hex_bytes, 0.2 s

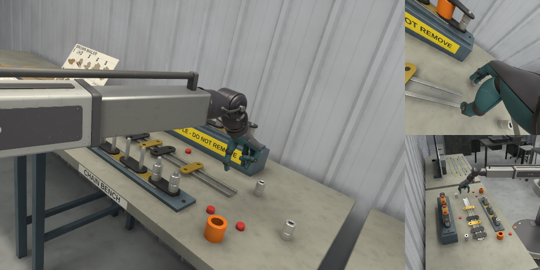R 184 362 779, -1 100 0, 81 1 59, 59, tips 15 10 122, 23 85 123, 6 84 123, -9 31 78, -18 32 70. Base. Camera 1311, 7 35 94, 98 -21 0

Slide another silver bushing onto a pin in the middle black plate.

7029F48738008008005B7800800800800800800800800800800800800800800800800800800
